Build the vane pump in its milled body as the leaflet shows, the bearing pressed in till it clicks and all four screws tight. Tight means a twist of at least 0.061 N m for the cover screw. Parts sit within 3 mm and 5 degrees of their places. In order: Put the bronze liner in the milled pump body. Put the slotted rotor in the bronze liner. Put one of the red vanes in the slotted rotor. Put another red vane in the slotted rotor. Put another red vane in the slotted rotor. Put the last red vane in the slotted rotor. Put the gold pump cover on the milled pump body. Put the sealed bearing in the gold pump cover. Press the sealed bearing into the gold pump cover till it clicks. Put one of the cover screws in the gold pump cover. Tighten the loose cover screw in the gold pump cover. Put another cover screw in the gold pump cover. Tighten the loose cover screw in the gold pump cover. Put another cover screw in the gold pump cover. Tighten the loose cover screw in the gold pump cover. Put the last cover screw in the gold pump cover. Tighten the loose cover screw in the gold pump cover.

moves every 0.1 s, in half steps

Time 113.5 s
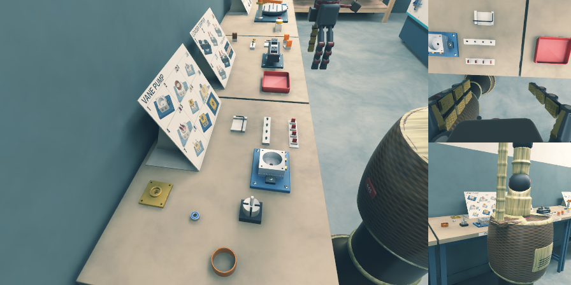C543 R583588451500600500511500599132e630452385

R502496496
R502502496
R503516499e497520503
R503534499e497538503
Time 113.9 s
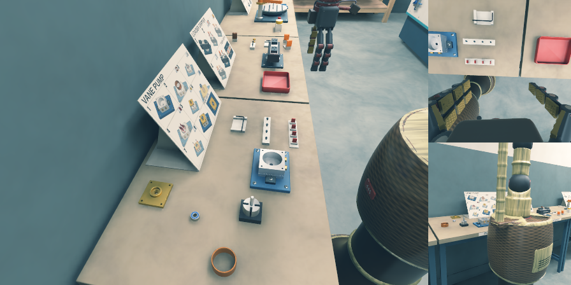C543 R583591451500600500511500599132e630453385

R503546497e497548503
R501546498e496546505
R502544496e496544505
R502534496e498542499
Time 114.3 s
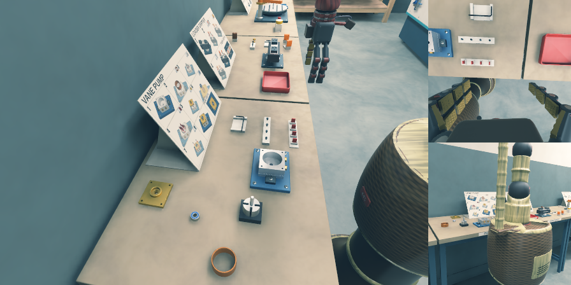C543 R583601451500600499511501599132e629463386

R502518496e502534494
hold
R503496499
hold
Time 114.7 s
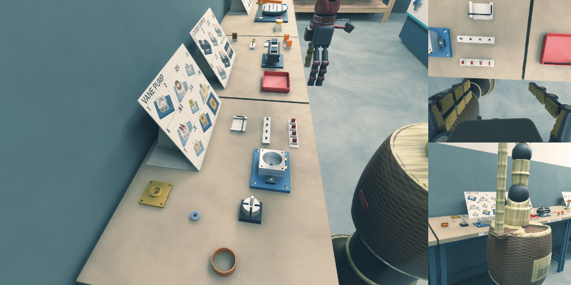C543 R583602451500600500511500599132e630467385

hold
R501498498
R499498493500500500460
R495498485500500500460
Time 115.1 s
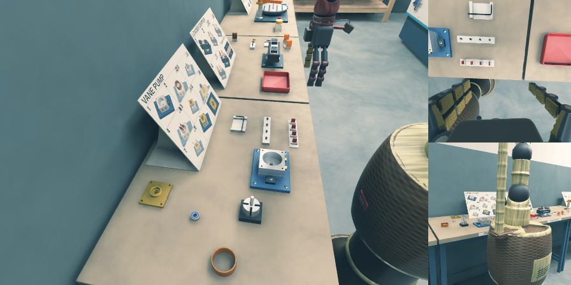C543 R583603451500600499511501599132e630467385

R487500469500500500460
R476500452
R465502432500500500460
R456504417500500500460
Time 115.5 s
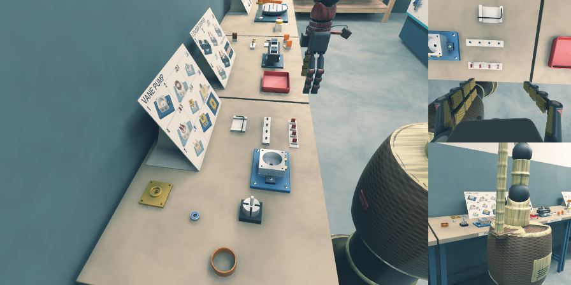C543 R576604440501600500511500599110e629466381

R449508408499500502462
R448508405
R448508404
R447506403
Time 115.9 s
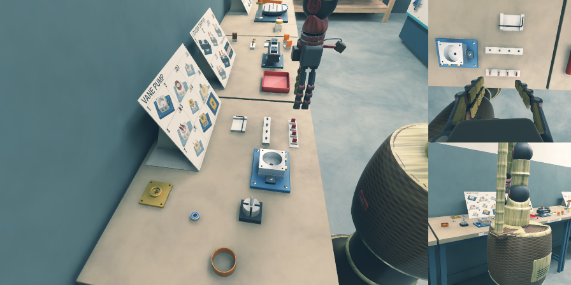C543 R565606420501600500511499599076e627466374

R447506403
R449506402
R449506402
R447506403
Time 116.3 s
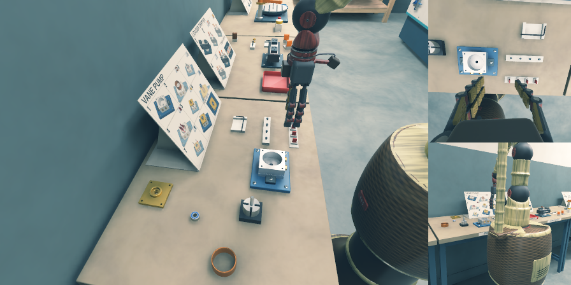C543 R554607400501600501511499599076e623466368

R446508405
R448508405
R448508404
R446506405
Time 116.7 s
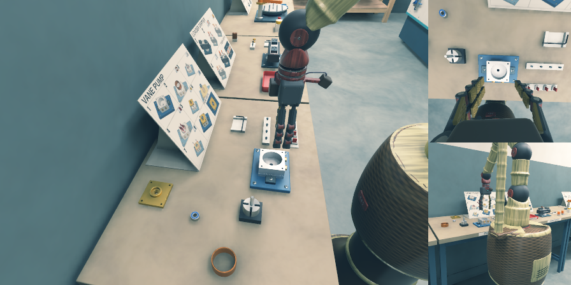C543 R542610379501600501511499599076e617468363

R446506405
R448506405
R448508405
R448506405
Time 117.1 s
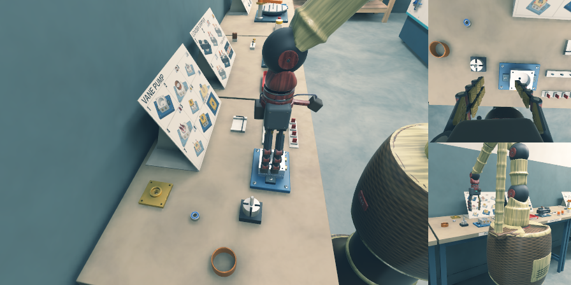C543 R531612359501600501511499599076e608470356

R448506405
R447506407
R447508407
R447506407
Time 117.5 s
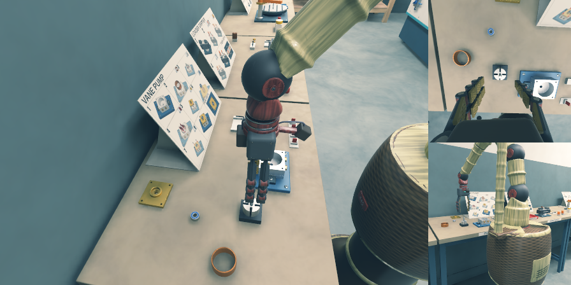C543 R519614339501600501511499599076e599475349

R447506407
R445506407
R447510407
R446514409
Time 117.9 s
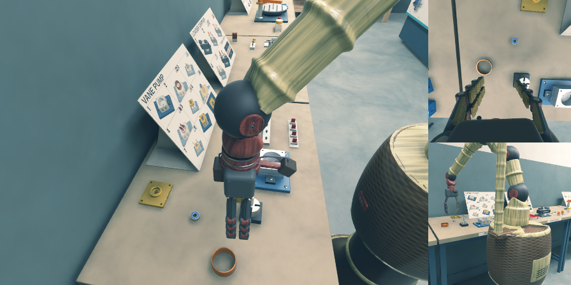C543 R508616319501600501511499599076e590481339

R454528421499500502500
R466546441
R478556463
R488554482
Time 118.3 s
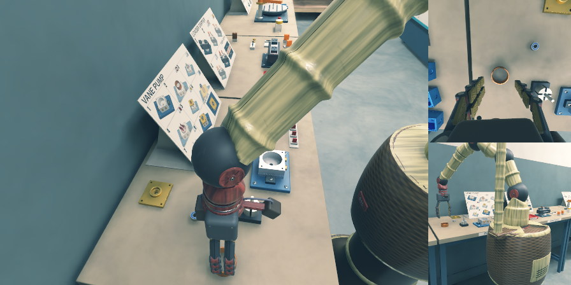C543 R501626307501600501511499599076e580490332

R496540494
R500526500
R503512503
R503504503
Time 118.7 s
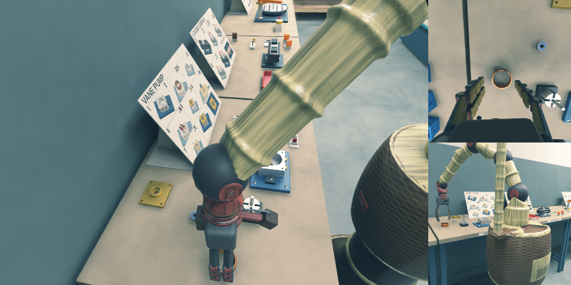C543 R500632306500600501511499599076e577494330

hold
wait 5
R506494502
R505492504
hold
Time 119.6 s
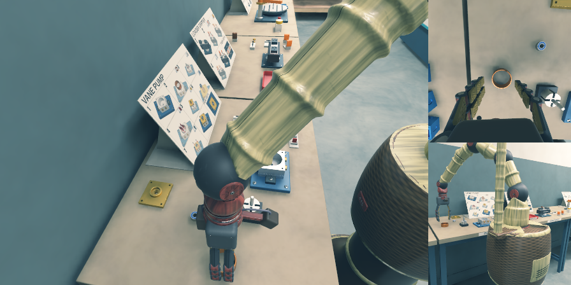C543 R501631307500600501511499599076e578493331

hold
hold
hold
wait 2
R503506503
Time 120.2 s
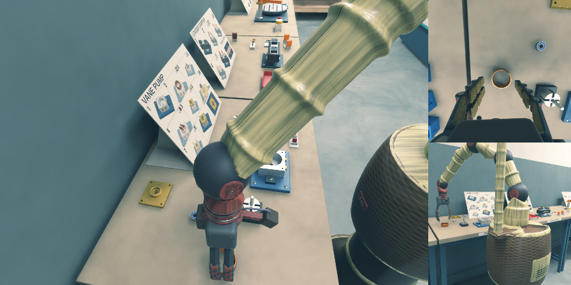C543 R501631307500600501511499599076e578493331

R502516505
R501530509
R499534508
R501530507
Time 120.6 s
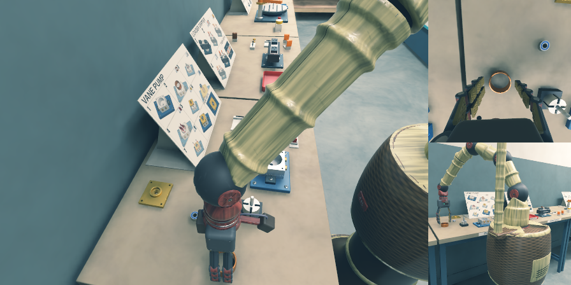C543 R500637308500600501511499599076e575497330

R503518503
hold
R504498502
hold
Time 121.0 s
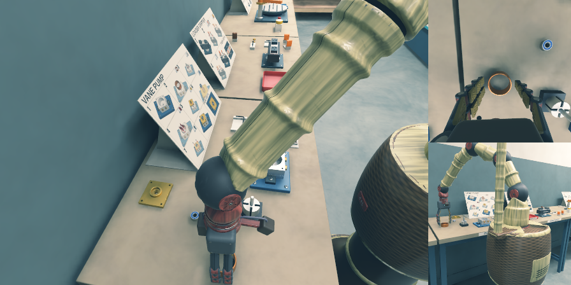C543 R500640308500600501511499599076e574498330

R502498501500500500474
R502496501
hold
hold
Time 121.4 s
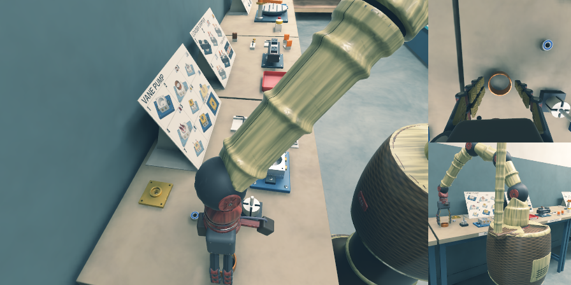C543 R500640308500600501511499599076e574498330

hold
hold
hold
hold
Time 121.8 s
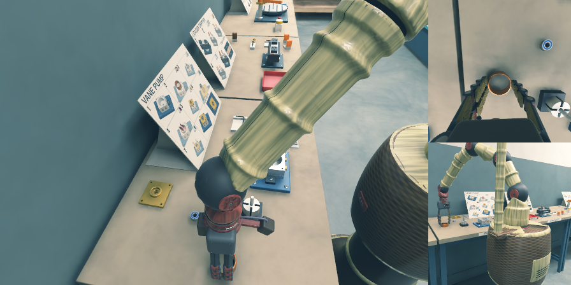C543 R500640308500600501511499599059e574498330

hold
hold
hold
hold
R501488503
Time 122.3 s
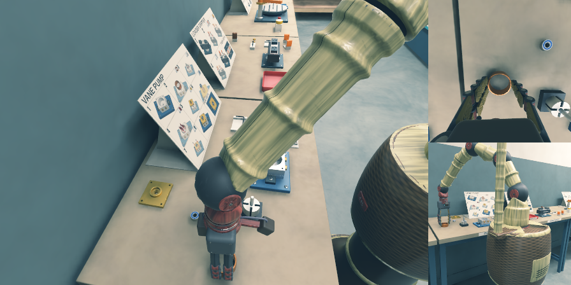C543 R500640308500600501511499599059e574498330

R503476503
R504454506
R508436512
R517420528
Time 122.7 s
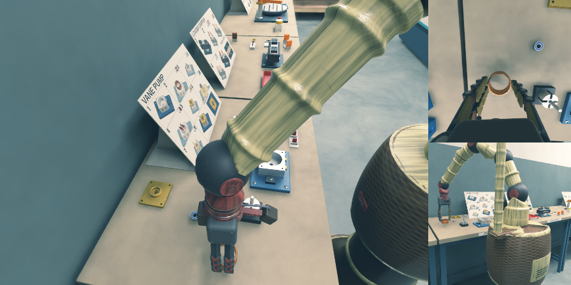C543 R501631310500600501511500599059e578493332

R527416545
R539430568
R546452583
R551472592
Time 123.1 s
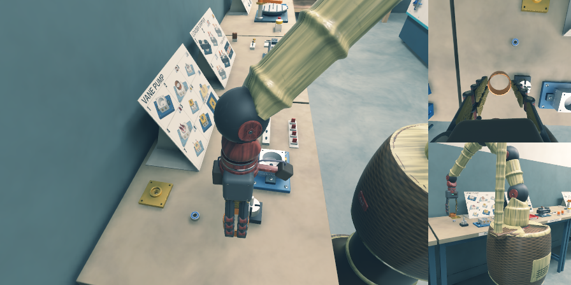C543 R508619322499600500511500599059e588482340

R552484595
R554488595
R554488595
R554488595
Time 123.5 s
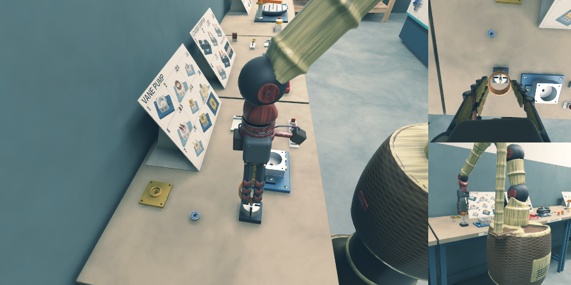C543 R519616342500600500511500599059e597476349

R553490597
R553488597
R552488596
R552488595
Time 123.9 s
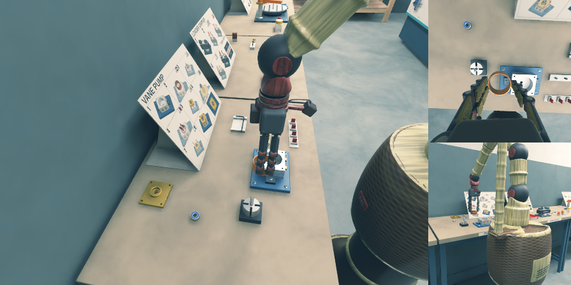C543 R529615362500600500511500599059e606472357

R553492593
R549502582
R539516570
R525532545
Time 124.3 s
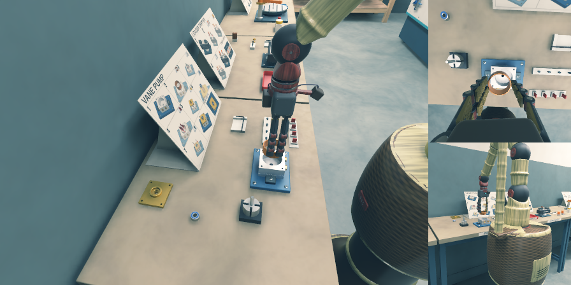C543 R539615379500600500511500599059e611471363

R512538524
R505532509
R503518503
hold
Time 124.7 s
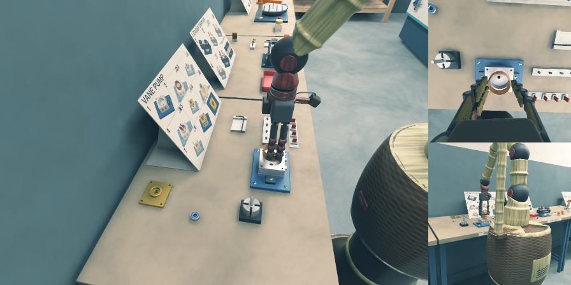C543 R540623382500600500511500599059e607473365

R503498499
hold
R502498501
hold
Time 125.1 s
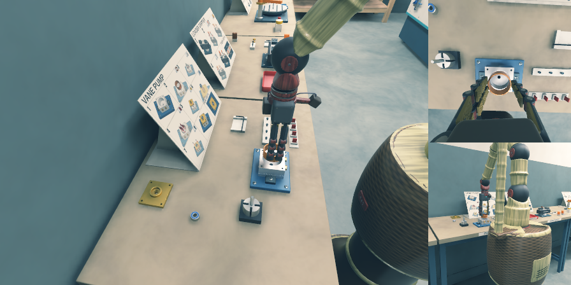C543 R541623382500600500511499599059e607474365

hold
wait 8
R502504501
R504512502
R504516502
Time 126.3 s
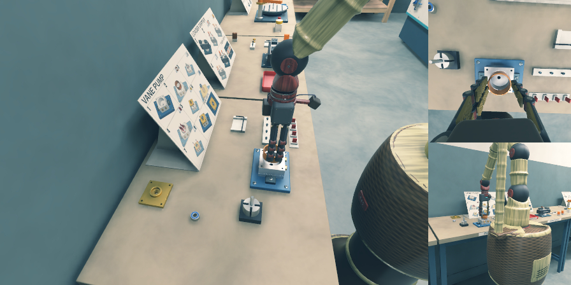C543 R541625382500600500511500599059e606474365

R504516502499500502500
R504516502
R504516500
R503516499
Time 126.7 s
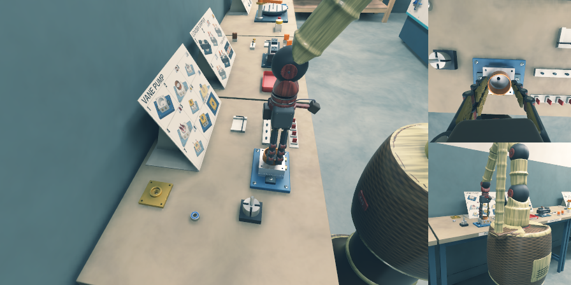C543 R541628382500600500511500599059e604476366

R498518499
hold
hold
hold
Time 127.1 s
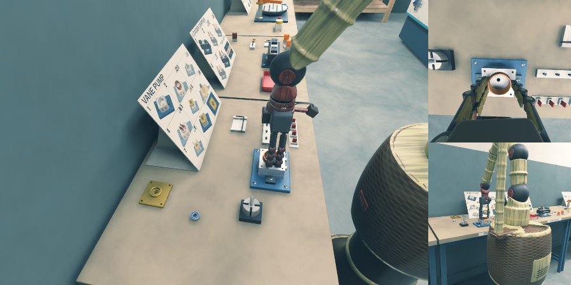C543 R541631382501600500511500599059e602477367

hold
hold
R501498498499500502511
hold
hold
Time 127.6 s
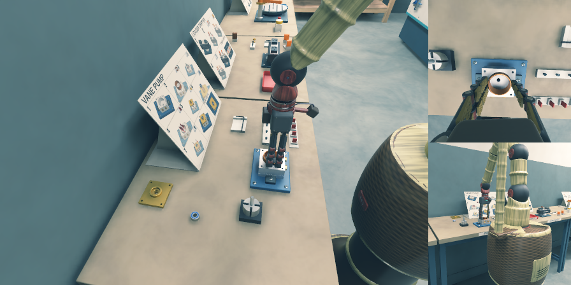C543 R541631382500600500511500599060e602477367

hold
R504496502
hold
hold
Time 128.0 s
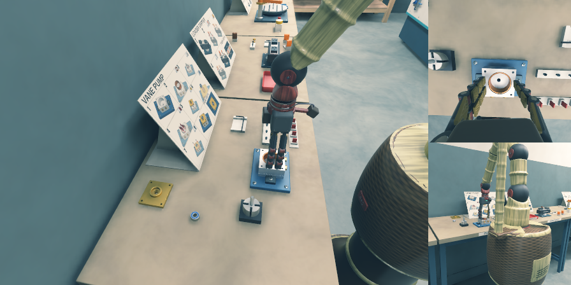C543 R541631382499600500511500599070e602477367

hold
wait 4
R501488498
R499478493500500500460
R490474477500500500460
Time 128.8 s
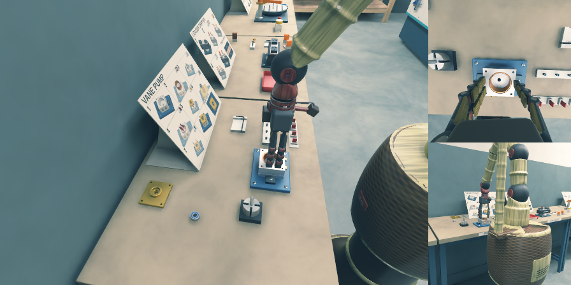C543 R541629381499600500511500599070e603476366

R479476455500500500460
R466478430
R457480414498500499462
R452480405
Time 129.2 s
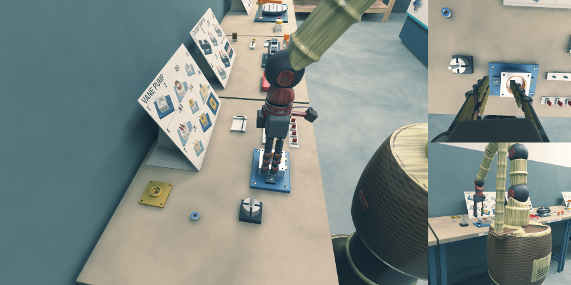C543 R534625368500600501512500599048e602476360

R452480405
R457480414
R464482425
R470486440
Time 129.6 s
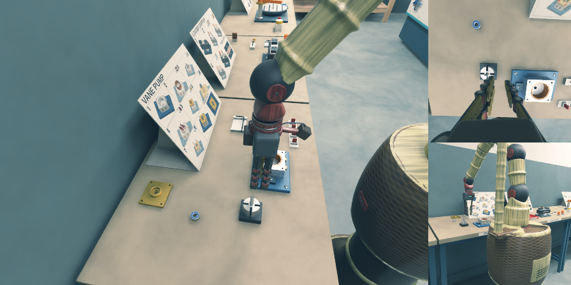C543 R524621349500600501512499599026e598477352

R478490454
R487498473
R494504487
R499504497
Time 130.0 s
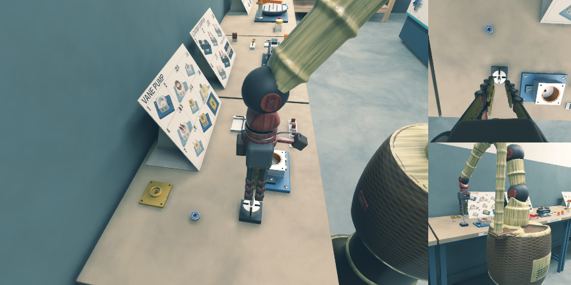C543 R521621342500600500512500599026e596478349

R502500501
hold
hold
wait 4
R501506503
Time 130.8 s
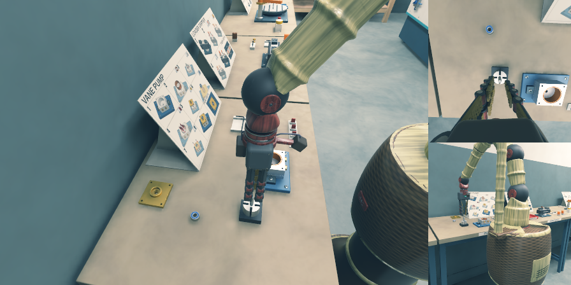C543 R520622342500600500512500599026e595478349

R500518504
R502530505
R501534503
R502528501
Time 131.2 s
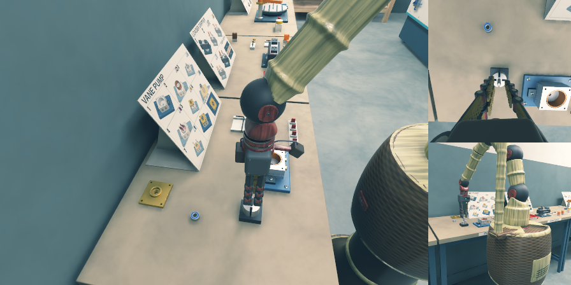C543 R520627343500600500512500599026e592481349

R502518501
R504506502
hold
hold
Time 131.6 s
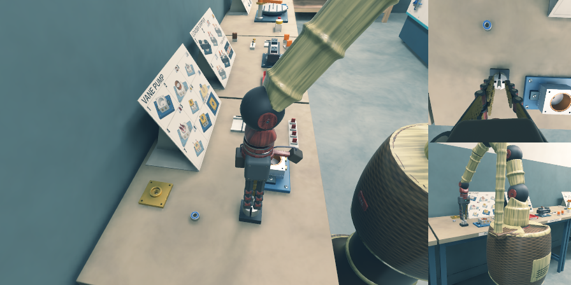C543 R520631342500600500512500599026e590482349

R501496503500500500474
hold
hold
hold
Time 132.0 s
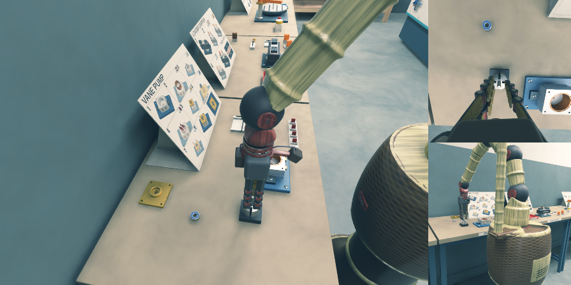C543 R520630343500600500512500599026e590482349

hold
hold
hold
hold
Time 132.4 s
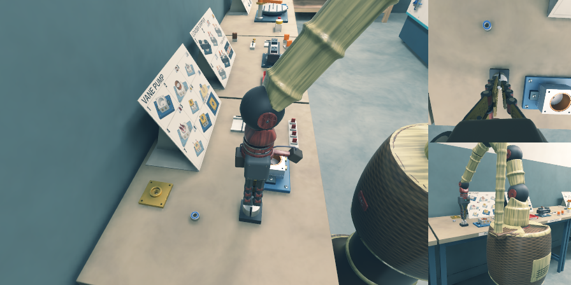C543 R520630342500600500512500599008e590482349

hold
hold
hold
hold
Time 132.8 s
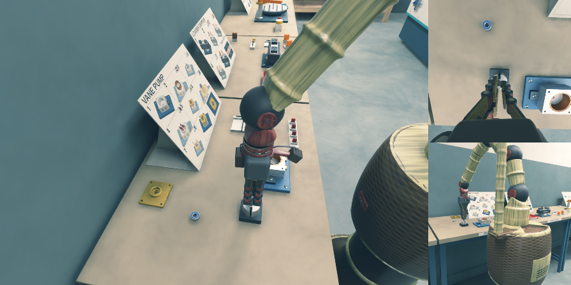C543 R520630343500600500512500599007e590482349

R504488502
R503476503
R509462515
R518454529
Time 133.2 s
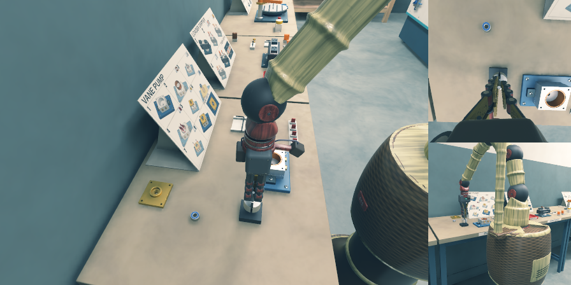C543 R521626344500600500511500599007e593480349

R530452553
R539452574
R546456588
R547456590
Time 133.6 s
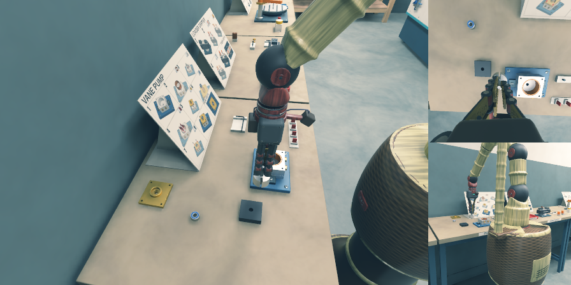C543 R529617360499600499512501599007e603474356

R547456590
R547458586
R543472576
R535490564
